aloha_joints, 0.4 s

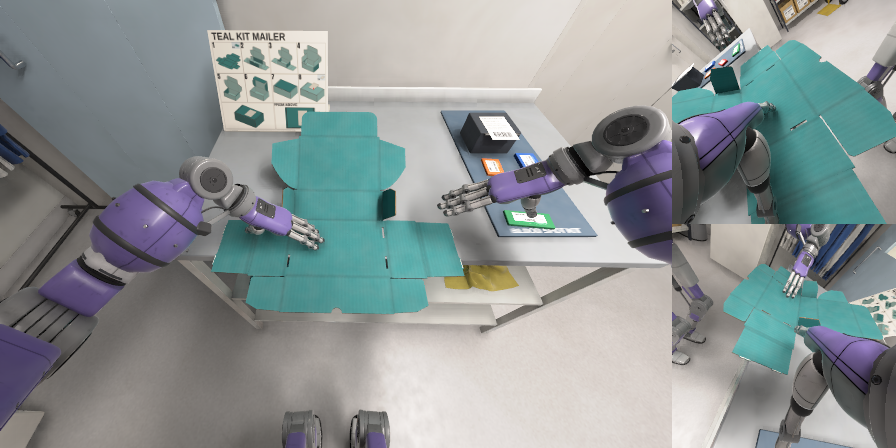R joints 50 53 -14 91 86 -92 -65, 456 -330 911, -1 -9 -100, 20 98 -9, 96, tips -5 -27 113, 27 144 97, 4 154 102, -18 145 97. L joints 55 38 -39 98 71 -81 -52, 444 141 826, -1 13 -99, -4 99 13, 96, tips -20 20 110, 27 -138 103, 6 -152 104, -18 -139 104. Torso joints 449. Base. Head 0 54. Camera 152 0 1323, 58 0 -81, 0 -100 0
[0.954, 0.664, -0.673, 1.714, 1.247, -1.414, -0.906, 1.00, -0.020, 0.020, 0.110, 0.027, -0.138, 0.103, 0.006, -0.152, 0.104, -0.018, -0.139, 0.104, 0.880, 0.929, -0.245, 1.581, 1.500, -1.612, -1.132, 1.00, -0.005, -0.027, 0.113, 0.027, 0.144, 0.097, 0.004, 0.154, 0.102, -0.018, 0.145, 0.097, 0.449, 0.000, 0.000, 0.000, 0.001, 0.951]

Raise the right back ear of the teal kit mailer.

[1.024, 0.564, -0.732, 1.615, 1.191, -1.436, -0.892, 1.00, -0.020, 0.024, 0.108, 0.027, -0.144, 0.096, -0.001, -0.152, 0.102, -0.016, -0.146, 0.096, 0.214, 1.025, 0.228, 1.874, 1.629, -1.423, -1.127, 1.00, -0.006, -0.028, 0.112, 0.027, 0.146, 0.094, 0.004, 0.156, 0.098, -0.018, 0.145, 0.097, 0.450, 0.000, 0.000, 0.000, 0.003, 0.950]
